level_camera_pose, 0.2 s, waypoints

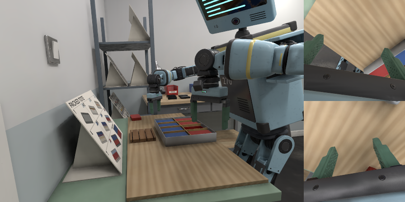R 12 256 1161, 1 100 0, -61 0 -79, 67. L 187 179 592, 0 100 1, -61 -1 79, 110. Base. Camera 344, -1 16 99, 100 5 0
R503564540501600500439500421067 L547545398500600501439499579110 B500500500

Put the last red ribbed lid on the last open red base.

R488565550501600500419500441073 L547545398500600501440499580110
